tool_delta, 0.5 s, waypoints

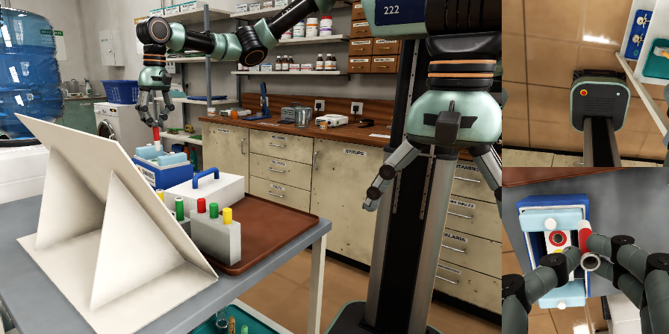R -263 129 895, -4 100 -3, -73 -5 -69, 5, tips 0 -11 145, 12 9 145, -12 12 147. L 221 163 354, 0 100 0, -80 0 60, 126, tips 0 75 145, 12 -74 147, -12 -74 147. Base. Camera 1201, 0 28 96, 100 0 0

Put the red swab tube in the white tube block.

R464451540500500502495t500505498i500498499m500494498 L500500500500500500500 B500500500
